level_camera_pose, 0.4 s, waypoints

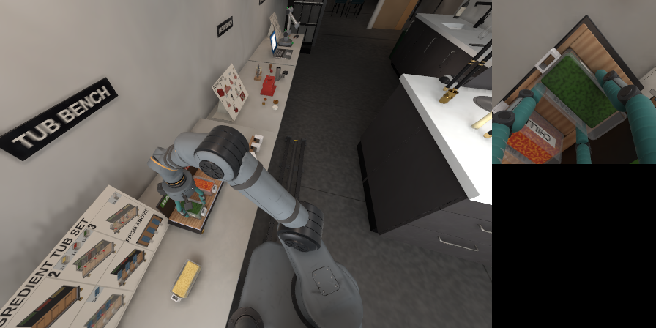R -233 668 297, 0 100 0, -29 0 -96, 81. Base. Camera 779, 0 79 61, 100 0 0
R442667324500600500471500404081 B500500500

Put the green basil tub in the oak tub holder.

R442667325500600500471500404097
